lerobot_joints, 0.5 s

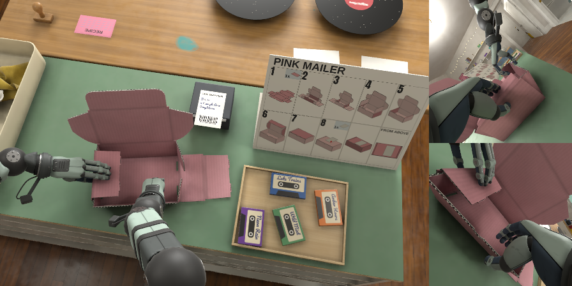R joints 145 1 24 118 21 3 7, 493 -103 57, -9 -1 -100, 99 5 -9, 39, tips 13 13 104, 18 65 105, 4 65 105, -11 66 102. L joints 105 37 52 82 -3 -44 -95, 546 65 64, 2 -42 -91, -4 90 -42, 42, tips 15 -34 103, 16 -88 105, 4 -89 107, -11 -90 102. Torso joints 618. Base. Camera 224 -263 1100, 38 0 -92, 1 -100 1
{"right_j1.pos": 144.9, "right_j2.pos": 1.4, "right_j3.pos": 24.0, "right_j4.pos": 117.6, "right_j5.pos": 21.1, "right_j6.pos": 2.6, "right_j7.pos": 7.0, "right_grip.pos": 49, "right_thumb_x.pos": 12.7, "right_thumb_y.pos": 13.0, "right_thumb_z.pos": 104.2, "right_index_x.pos": 17.6, "right_index_y.pos": 65.0, "right_index_z.pos": 105.3, "right_middle_x.pos": 3.7, "right_middle_y.pos": 64.9, "right_middle_z.pos": 105.0, "right_ring_x.pos": -10.8, "right_ring_y.pos": 66.0, "right_ring_z.pos": 102.1, "left_j1.pos": 105.5, "left_j2.pos": 36.6, "left_j3.pos": 52.1, "left_j4.pos": 82.1, "left_j5.pos": -3.1, "left_j6.pos": -44.2, "left_j7.pos": -94.9, "left_grip.pos": 52, "left_thumb_x.pos": 14.9, "left_thumb_y.pos": -33.7, "left_thumb_z.pos": 102.5, "left_index_x.pos": 16.3, "left_index_y.pos": -87.5, "left_index_z.pos": 104.7, "left_middle_x.pos": 4.0, "left_middle_y.pos": -88.6, "left_middle_z.pos": 106.7, "left_ring_x.pos": -10.6, "left_ring_y.pos": -89.9, "left_ring_z.pos": 102.3, "t1.pos": 618.0, "forward.pos": 0.0, "left.pos": 0.0, "turn_left.pos": 0.0}

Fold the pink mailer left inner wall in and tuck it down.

{"right_j1.pos": 147.2, "right_j2.pos": 1.9, "right_j3.pos": 24.4, "right_j4.pos": 117.7, "right_j5.pos": 21.3, "right_j6.pos": 0.3, "right_j7.pos": 6.9, "right_grip.pos": 49, "right_thumb_x.pos": 12.3, "right_thumb_y.pos": 12.5, "right_thumb_z.pos": 104.1, "right_index_x.pos": 17.5, "right_index_y.pos": 64.5, "right_index_z.pos": 105.2, "right_middle_x.pos": 3.8, "right_middle_y.pos": 64.6, "right_middle_z.pos": 105.0, "right_ring_x.pos": -10.8, "right_ring_y.pos": 65.5, "right_ring_z.pos": 102.0, "left_j1.pos": 105.5, "left_j2.pos": 36.5, "left_j3.pos": 52.1, "left_j4.pos": 82.1, "left_j5.pos": -3.0, "left_j6.pos": -44.1, "left_j7.pos": -94.9, "left_grip.pos": 52, "left_thumb_x.pos": 14.3, "left_thumb_y.pos": -31.8, "left_thumb_z.pos": 103.8, "left_index_x.pos": 16.4, "left_index_y.pos": -87.2, "left_index_z.pos": 104.8, "left_middle_x.pos": 4.0, "left_middle_y.pos": -86.2, "left_middle_z.pos": 107.3, "left_ring_x.pos": -10.5, "left_ring_y.pos": -89.8, "left_ring_z.pos": 102.4, "t1.pos": 618.0, "forward.pos": 0.0, "left.pos": 0.0, "turn_left.pos": 0.0}
